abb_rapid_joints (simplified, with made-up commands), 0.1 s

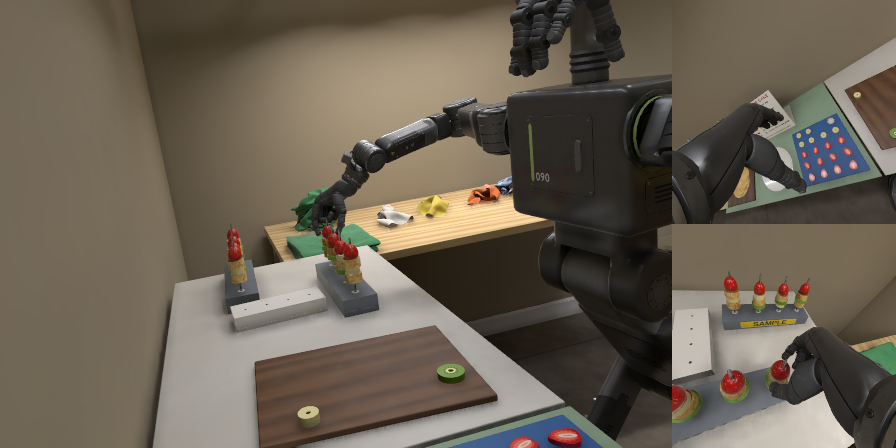R joints 84 113 -95 117 -116 41 -110, 336 -544 134, 27 26 -93, 70 -71 0, 26, tips 15 18 124, 15 75 125, 7 44 74, -10 40 66, -22 40 58. L joints 118 62 -56 104 91 -115 40, 360 327 485, 0 0 -100, -100 1 0, 96, tips 15 12 123, 21 -106 124, 4 -106 125, -13 -107 122, -28 -104 102. Torso joints 336. Base. Camera 785 761 480, -33 -91 -23, -92 37 -13
T_ROB_R: MoveAbsJ [84.0,113.1,-94.8,117.3,-116.3,41.4,-110.5], v10, fine, tool0;
T_ROB_R: g_MoveTo 26.0;
T_ROB_R: Set_thumb [15.1,18.2,124.4];
T_ROB_R: Set_index [14.8,74.8,125.4];
T_ROB_R: Set_middle [6.7,43.6,73.7];
T_ROB_R: Set_ring [-9.8,40.4,65.7];
T_ROB_R: Set_little [-21.8,39.5,57.6];
T_ROB_L: MoveAbsJ [117.6,62.1,-55.9,103.8,91.3,-115.4,40.2], v10, fine, tool0;
T_ROB_L: g_MoveTo 96.0;
T_ROB_L: Set_thumb [15.0,12.0,123.1];
T_ROB_L: Set_index [21.1,-105.7,124.2];
T_ROB_L: Set_middle [4.0,-106.2,125.3];
T_ROB_L: Set_ring [-12.5,-106.9,121.5];
T_ROB_L: Set_little [-28.1,-104.4,102.2];
Set_torso [336.1];
Set_base [0.0,0.0,0.0];

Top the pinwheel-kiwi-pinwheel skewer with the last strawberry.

T_ROB_R: MoveAbsJ [83.9,113.5,-92.8,117.5,-114.5,42.9,-111.7], v80, fine, tool0;
T_ROB_R: g_MoveTo 26.3;
T_ROB_R: Set_thumb [15.2,17.9,124.4];
T_ROB_R: Set_index [14.8,74.1,125.3];
T_ROB_R: Set_middle [6.7,43.7,73.9];
T_ROB_R: Set_ring [-9.9,40.2,65.7];
T_ROB_R: Set_little [-21.7,39.5,59.1];
Set_base [-0.2,-0.1,0.0];
